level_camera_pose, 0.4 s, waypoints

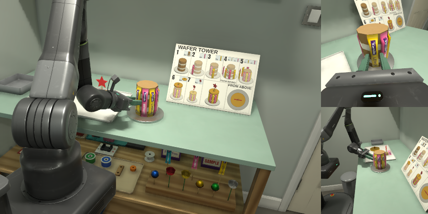R -64 476 956, 67 31 67, 71 -1 -70, 30. Base. Camera 561, 4 46 89, 100 -9 0
R484619489567531567571499430030 B500500500

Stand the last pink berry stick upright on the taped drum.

R479616484565534569572503431030
